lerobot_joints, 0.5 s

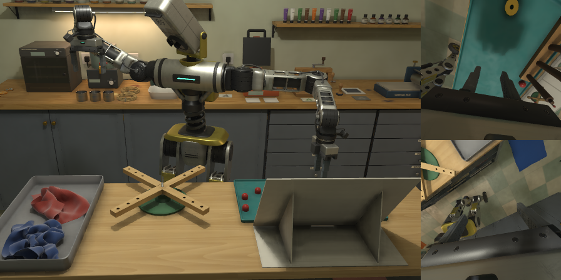R joints 15 112 26 115 -49 115 -143, 251 -353 408, 0 0 -100, 0 -100 0, 110. L joints 94 107 -103 100 -92 81 -70, 262 564 101, 0 -1 -100, 89 45 0, 44. Torso joints 471. Base. Camera 1553 485 761, -88 -23 -40, -26 97 1
{"right_j1.pos": 14.9, "right_j2.pos": 112.1, "right_j3.pos": 26.4, "right_j4.pos": 115.1, "right_j5.pos": -49.0, "right_j6.pos": 114.5, "right_j7.pos": -143.3, "right_grip.pos": 100, "left_j1.pos": 93.6, "left_j2.pos": 107.2, "left_j3.pos": -102.8, "left_j4.pos": 100.1, "left_j5.pos": -92.2, "left_j6.pos": 80.8, "left_j7.pos": -70.1, "left_grip.pos": 40, "t1.pos": 470.9, "forward.pos": 0.0, "left.pos": 0.0, "turn_left.pos": 0.0}

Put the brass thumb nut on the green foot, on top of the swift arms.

{"right_j1.pos": 15.0, "right_j2.pos": 112.0, "right_j3.pos": 26.4, "right_j4.pos": 115.2, "right_j5.pos": -49.1, "right_j6.pos": 114.5, "right_j7.pos": -143.2, "right_grip.pos": 100, "left_j1.pos": 94.4, "left_j2.pos": 105.5, "left_j3.pos": -107.5, "left_j4.pos": 76.7, "left_j5.pos": -88.1, "left_j6.pos": 76.9, "left_j7.pos": -99.7, "left_grip.pos": 40, "t1.pos": 471.5, "forward.pos": 0.0, "left.pos": 0.0, "turn_left.pos": 0.0}
